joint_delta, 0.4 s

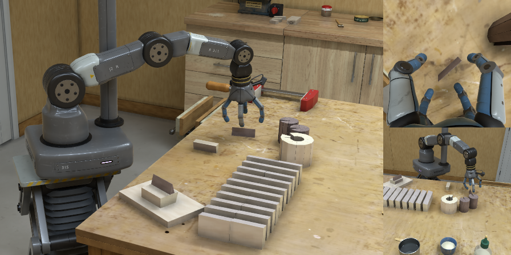R joints -89 65 38 5 69 120, 8 569 58, -8 14 -99, 84 -53 -15, 72, tips 0 -57 123, 56 0 123, 0 29 124, -50 0 123. Torso joints 255. Camera 1717 -301 772, -86 35 -37, 37 93 3

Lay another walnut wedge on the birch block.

R499527527502446496499t500500500i501500499m500500500r500500500
